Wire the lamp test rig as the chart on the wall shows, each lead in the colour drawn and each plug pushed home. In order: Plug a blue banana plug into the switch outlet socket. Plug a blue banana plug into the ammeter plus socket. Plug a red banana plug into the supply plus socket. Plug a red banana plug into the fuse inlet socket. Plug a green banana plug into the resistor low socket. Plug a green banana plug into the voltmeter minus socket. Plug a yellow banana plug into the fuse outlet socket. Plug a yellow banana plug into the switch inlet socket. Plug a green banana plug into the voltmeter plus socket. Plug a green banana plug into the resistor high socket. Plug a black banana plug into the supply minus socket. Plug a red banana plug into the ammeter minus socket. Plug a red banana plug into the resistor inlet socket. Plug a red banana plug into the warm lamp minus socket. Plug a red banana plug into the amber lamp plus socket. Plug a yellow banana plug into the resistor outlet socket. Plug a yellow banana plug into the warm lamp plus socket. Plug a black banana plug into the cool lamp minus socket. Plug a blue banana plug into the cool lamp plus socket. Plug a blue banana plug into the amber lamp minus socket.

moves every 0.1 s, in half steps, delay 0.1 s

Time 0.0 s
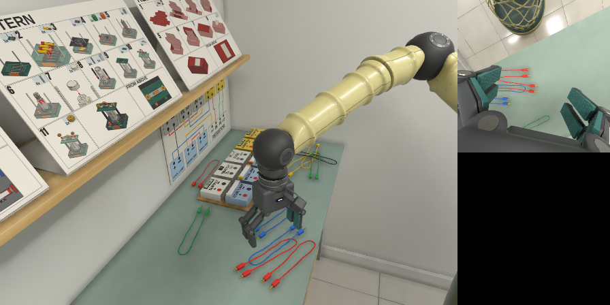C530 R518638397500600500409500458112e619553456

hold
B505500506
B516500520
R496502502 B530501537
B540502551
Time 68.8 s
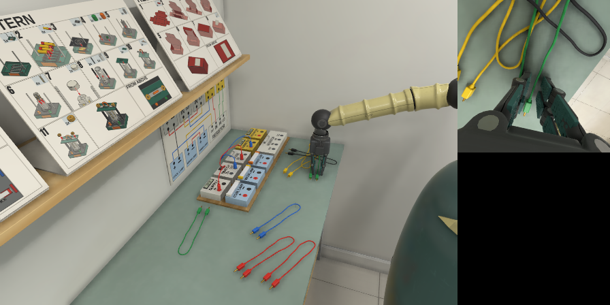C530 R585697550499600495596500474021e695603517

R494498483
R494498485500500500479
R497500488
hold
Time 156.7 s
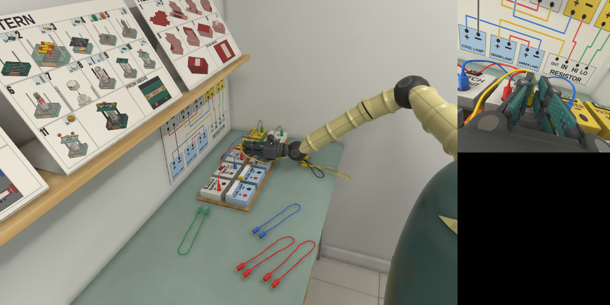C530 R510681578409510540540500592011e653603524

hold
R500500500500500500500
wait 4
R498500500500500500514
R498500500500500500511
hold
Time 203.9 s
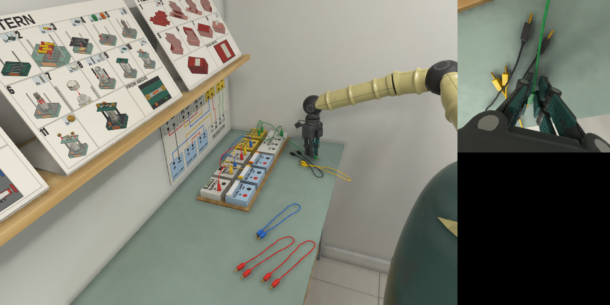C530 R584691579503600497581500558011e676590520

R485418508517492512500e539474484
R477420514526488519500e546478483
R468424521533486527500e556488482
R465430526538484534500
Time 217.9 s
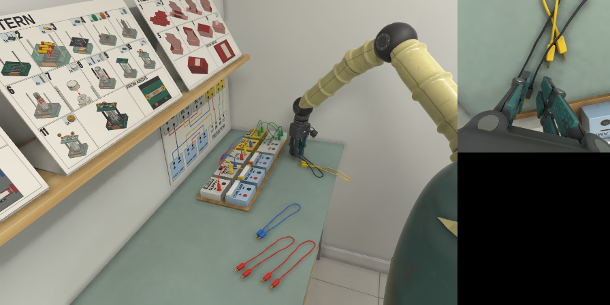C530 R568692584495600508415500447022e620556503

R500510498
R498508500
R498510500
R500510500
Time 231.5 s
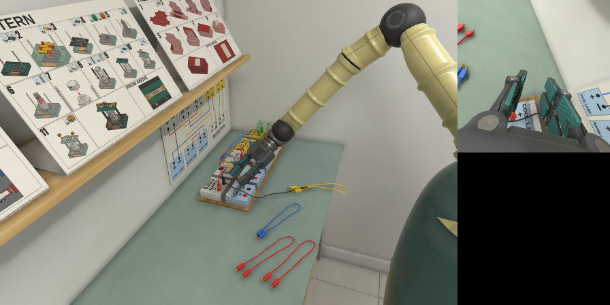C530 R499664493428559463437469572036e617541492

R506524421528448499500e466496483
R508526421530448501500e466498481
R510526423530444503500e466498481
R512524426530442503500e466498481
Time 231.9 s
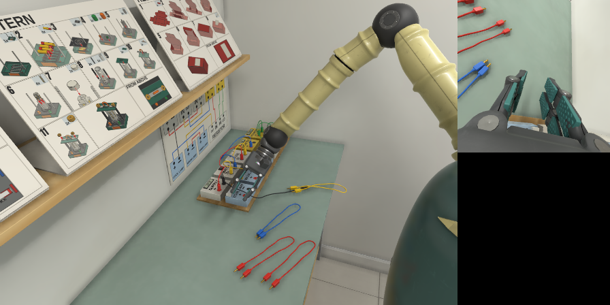C530 R500670476445569453417457534036e610540488

R515526430530442503500e466498481
R515528436531442505500e464498480
R516526440529440505500e463498478
R516526444529438505500e466500479
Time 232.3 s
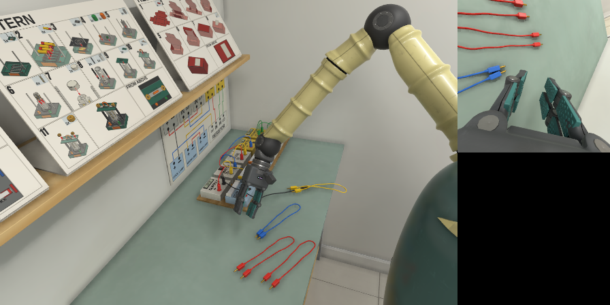C530 R503676461464579450414451484036e603540485

R515526450529440507500e466500479
R513524454527440507500e468500479
R512522457527440507500e467502477
R508520463525442507500e467500477
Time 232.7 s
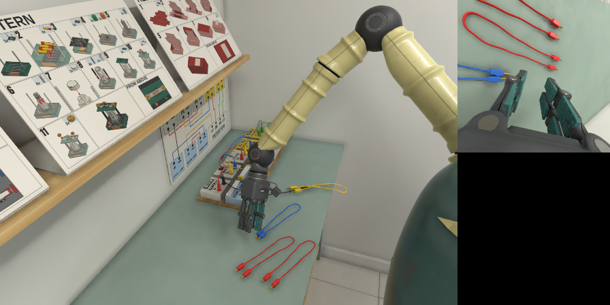C530 R507682448484589457440457432036e594540479

R505518467523442510500e470500479
R503518470523444510500e472502481
R499516472523446508500e472502481
R497512474521448508500e474502479
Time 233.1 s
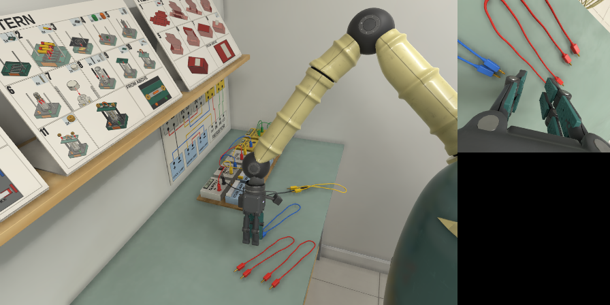C530 R508686441494595470479469407036e587541475

R495510474519450508500e476500480
R494510477517454508500e478502482
R492508479515458508500e480502484
R492508481515460508500e482502484
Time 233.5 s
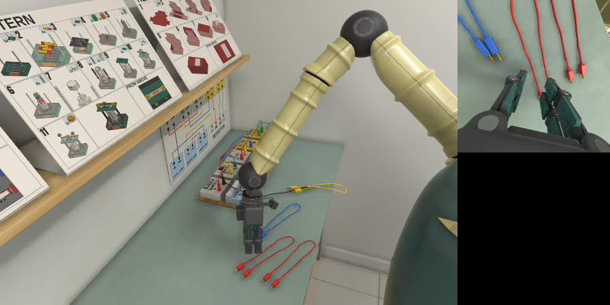C530 R507689436497598481512481403036e584541472

R490504481513464507500e482500486
R490504483511468507500e485502488
R490504485511472507500e487502489
R492504485509476505500e489502489
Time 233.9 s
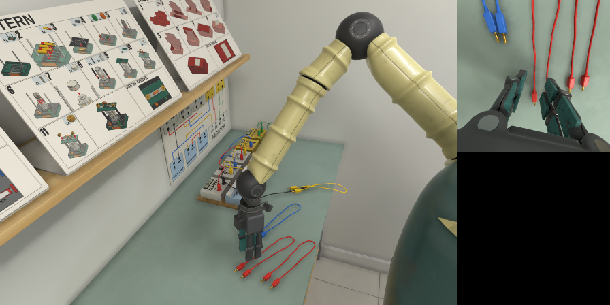C530 R505690432495599489540492409036e580542469

R493502489506482503500e491500491
R495500490506486503500e493500495
R495500492504490504500e496500496
R498500496502494502500e498500496
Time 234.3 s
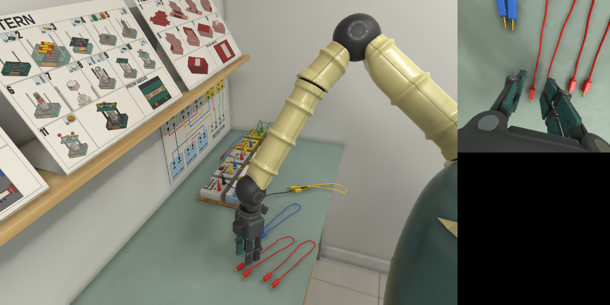C530 R503690430494600494554499416036e578542467

Re500500498
hold
hold
R500502500500498500484
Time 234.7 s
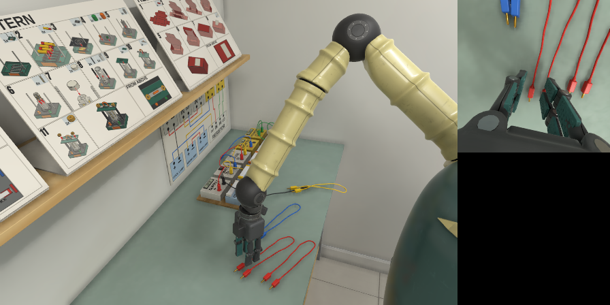C530 R503690429493600495556500417036e577542466

R498506502498492502500
R498510504496486504500
R498510502496488504500
R498510498498490502500
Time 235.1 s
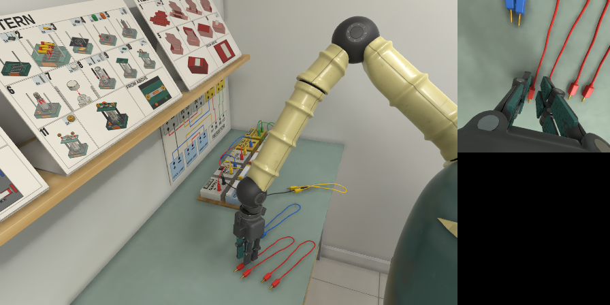C530 R502692430491599493562500422020e578545470

R498510496
R500512498
R500512500
R500510500
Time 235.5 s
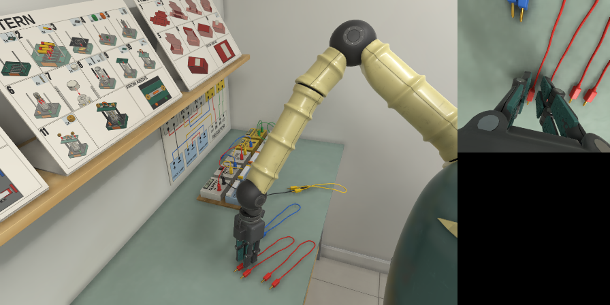C530 R502695429491599492564500423020e577546470

R498510500
R498510500
R500510500
R500500500
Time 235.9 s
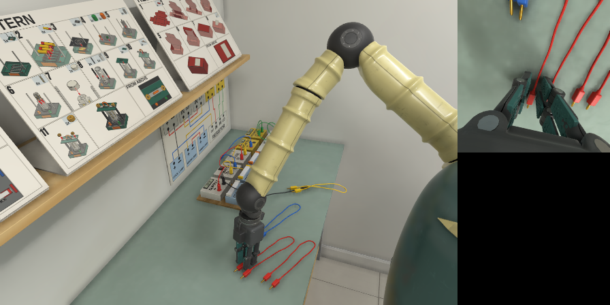C530 R502697429491599492564500423020e575547470

hold
R500500500
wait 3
R500500500500500500480
hold
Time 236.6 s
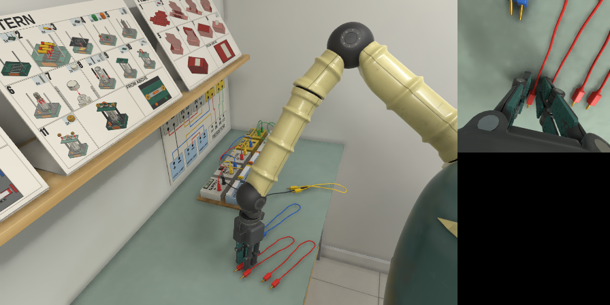C530 R502697429491599492564500423020e576547470

hold
R502500498
hold
hold
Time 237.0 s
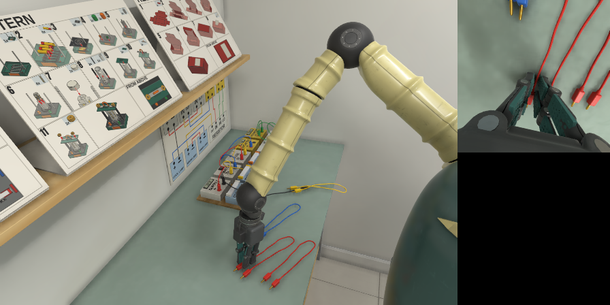C530 R502697429491599492564500423011e576547470

R500496500
R498482502
R498460502
R502434498500504500500
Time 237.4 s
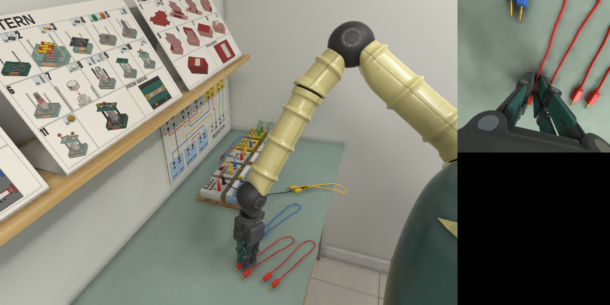C530 R502694430491599492564500423011e578545470

R503410494502508498500
R505386491503516494500e553440484
R507372487505524491500e558434474
R512368485505532489500e556428460
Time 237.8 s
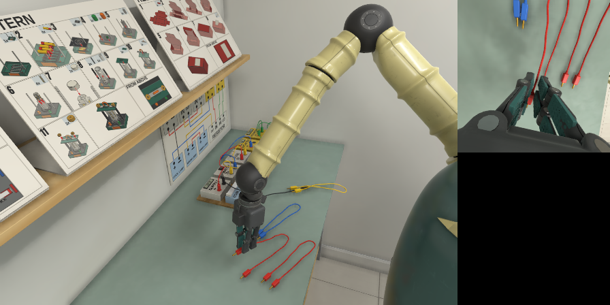C530 R503672428493600495557500418011e590531466

R516366484507536487500e555428450
R516366482506538485500
R514368482504540483500
R512370483502542484500e541450447
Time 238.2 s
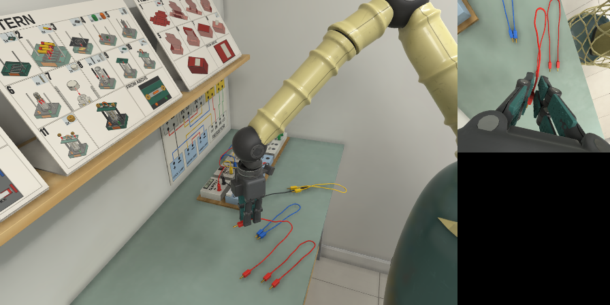C530 R506643425501600501532501405011e602516454

R512370483502542484500e537458452
R512370485500540484500
R513368489500540482500
R516368498500540482500
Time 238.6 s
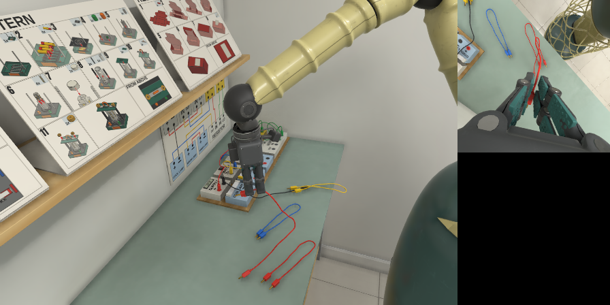C530 R509614421512599500501500400011e611507443

R519368506498540484500e535476468
R528372517496542484500e536482482
R536382532494542483500
R541398548494540483500
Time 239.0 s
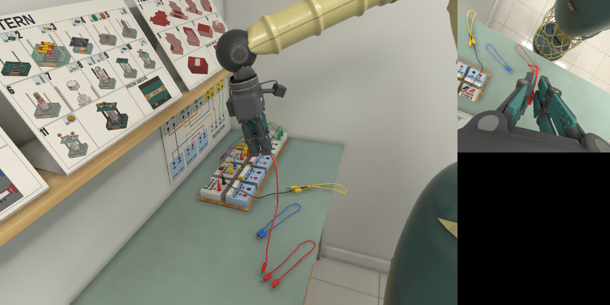C530 R514589423521598494474500403011e618503438

R545414562494540485500
R550432577492540485500
R556448589490540485500e542504534
R556466597491540487500e543508542
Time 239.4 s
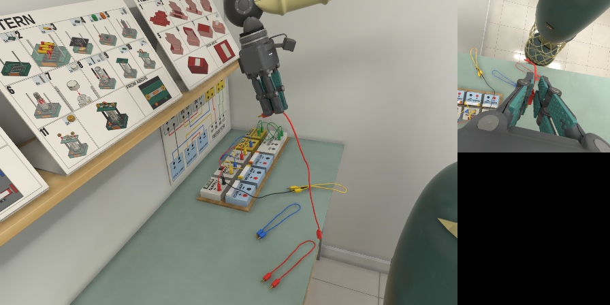C530 R524569435528594481446499416011e627501439

R557480601491542487500e541510542
R557490603491542487500
R555496605489540489500
R553498605489540491500
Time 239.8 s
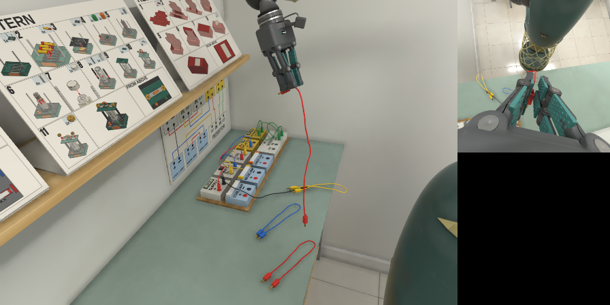C530 R538564460527589463420499439011e639503451

R551500605489540491500
R553498605487538491500e537524550
R554496607487538493500e540528554
R558498611485540496500
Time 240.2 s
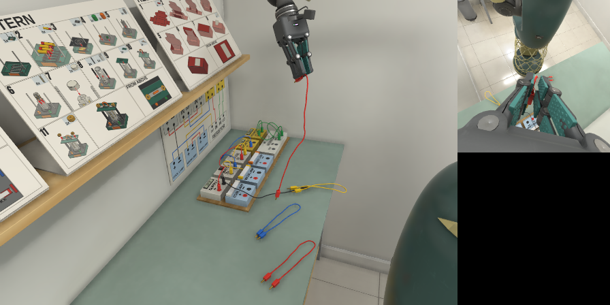C530 R548563480520584449407500463011e645507459

R560500610486540497500
R558502609486540497500
R558502609486538497500
R560510610486538499500
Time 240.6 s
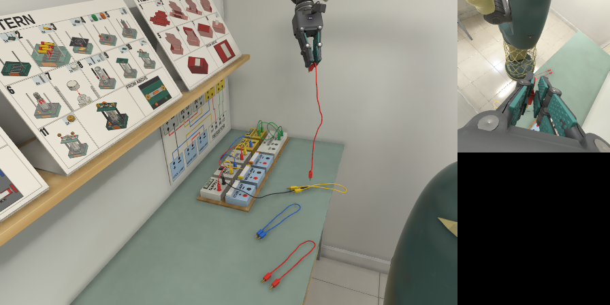C530 R561563505504577436400499493011e654513469

R560520610486540501500e543540550
R557534607486540501500e545544550
R555548603486540503500e543546548
R548568591486540505500e547548543
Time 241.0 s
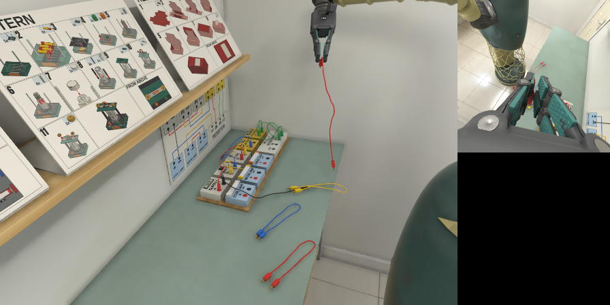C530 R574567530483569429403500523011e663522480

R542586578488540505500e552546539
R530602559488540505500
R516614539489540507500
R502622522489540509500
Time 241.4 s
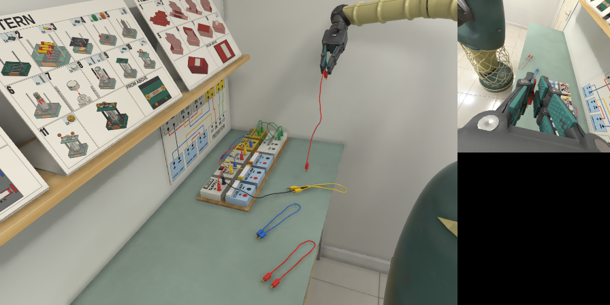C530 R584589549456559432416501555011e677535490

R494622517491542511500
R480620524493542511500
R468616536493542511500
R452606545493542511500
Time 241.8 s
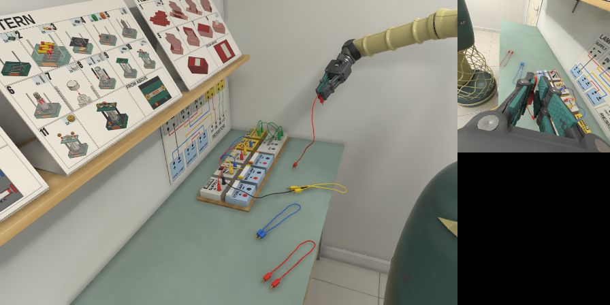C530 R583613554435550443434500575011e684542494

R441592552493542513500
R430576560496542515500
R420564565496542515500
R413552570497542514500
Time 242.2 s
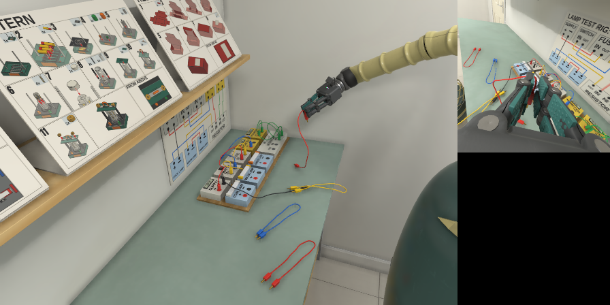C530 R571634566417541462459501591011e684554503

R411544572499544514500
R409538572500544516500
R409536570500544516500
R412538566501542514500
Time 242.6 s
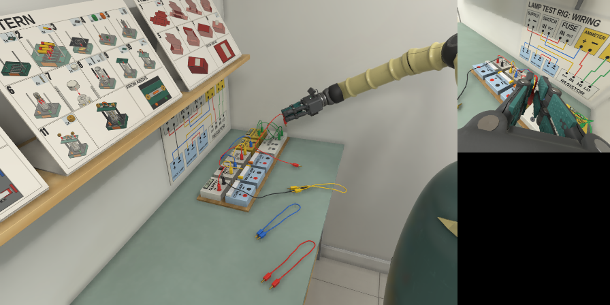C530 R550646584405529493493501600011e676571514

R418540559503540514500
R425542554503536514500e477586531
R433546549503534514500e459572526
R438554545503532512500e458578525
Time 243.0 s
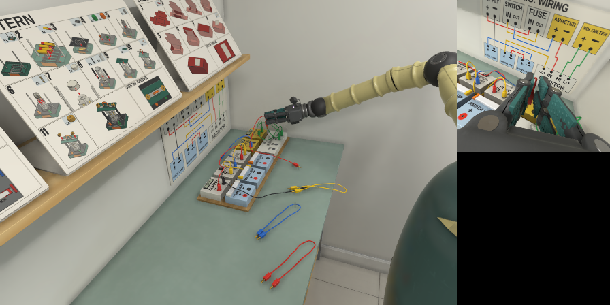C530 R533656598404519520520500598011e668588520

R445562534505528510500e470594523
R461566526505522508500e478592518
R475560515503514506500e477568512
R486550505502508504500
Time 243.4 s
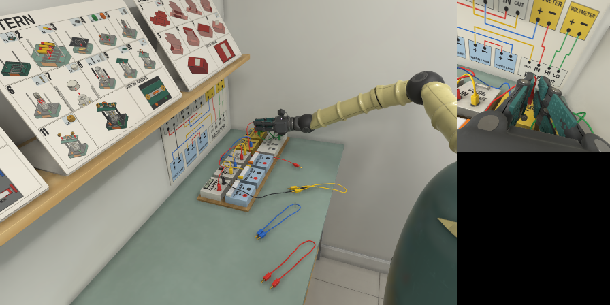C530 R524668605408514536537500593011e663602523

R492532499
R494520497
hold
hold
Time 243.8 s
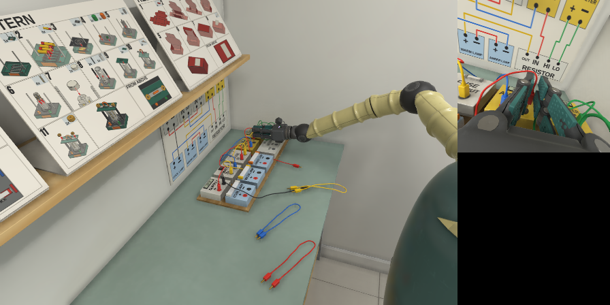C530 R522677607409512540540500592011e660609524

hold
hold
hold
hold
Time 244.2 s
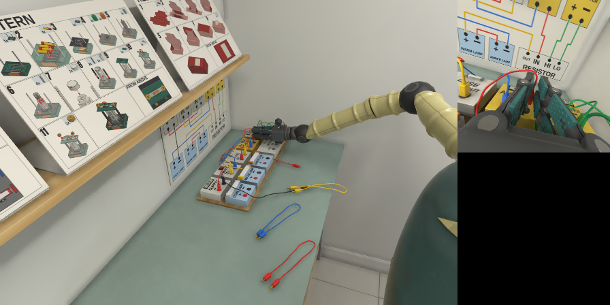C530 R522677606409512540540500592011e660609524

hold
R500500498
R502502498
R502504498
hold
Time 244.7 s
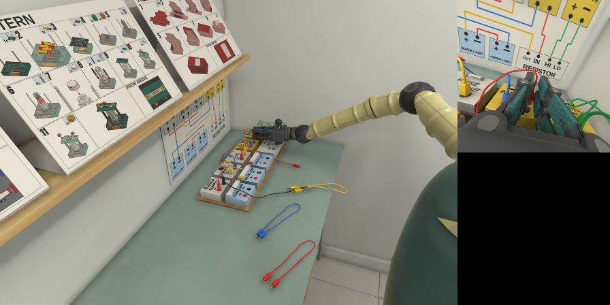C530 R522677606409512540540500592011e660609524

R498502498
R498502498
R500502500
R502502500
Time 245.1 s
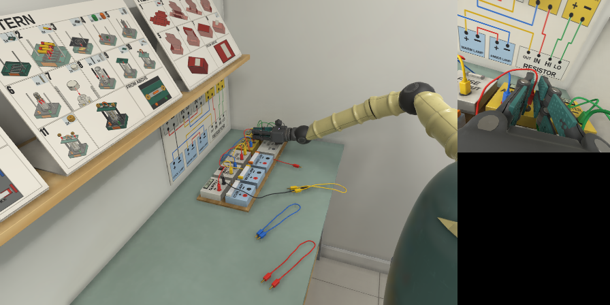C530 R522678606409512540540500592011e660610525

R500504500
R500506500
R500510500
R500514502
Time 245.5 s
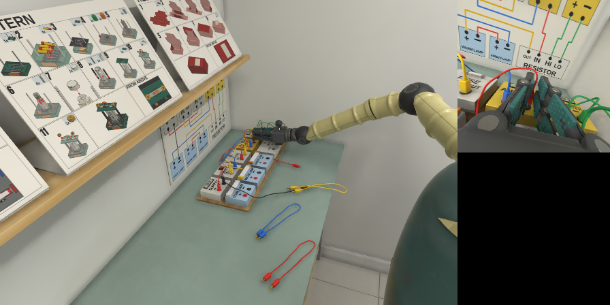C530 R522679606409511539540500592011e659610525

R500514502
R500514502
R500514502
R500516502
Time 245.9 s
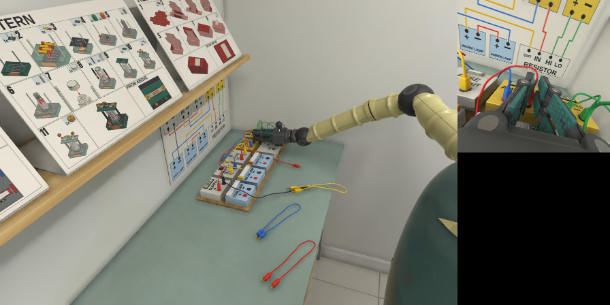C530 R522680606409511539539500592011e659611525

R500518502
R500516502
R498514502
R498516502
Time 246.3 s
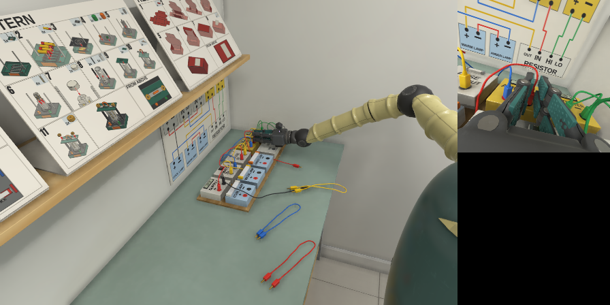C530 R522682606409511539540500592011e658612525

R498518502
R498502502500500500500
R498502502498500498500
hold
hold
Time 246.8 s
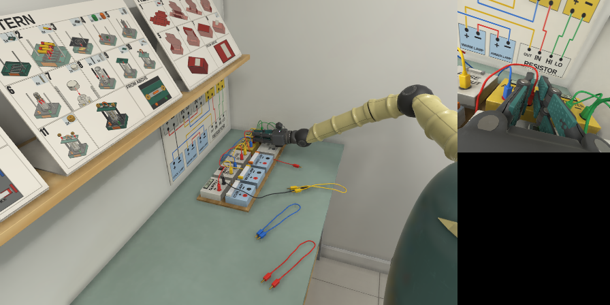C530 R522682606409511539539501592011e659612525

hold
hold
R500500500
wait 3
R498500500500500500515
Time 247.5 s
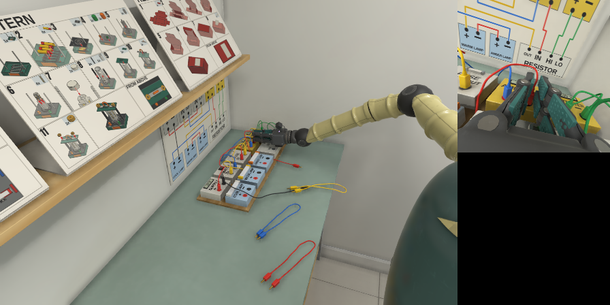C530 R522682606409511539539500592011e659612525

R498500500500500500511
hold
R500498498
hold
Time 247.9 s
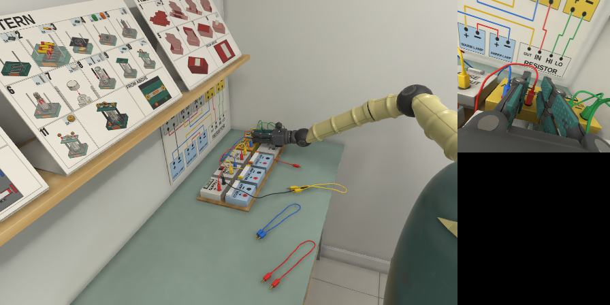C530 R522682606409511539539501592022e658612525

R502498498
R506500495
R517496490500500498500
R531488485
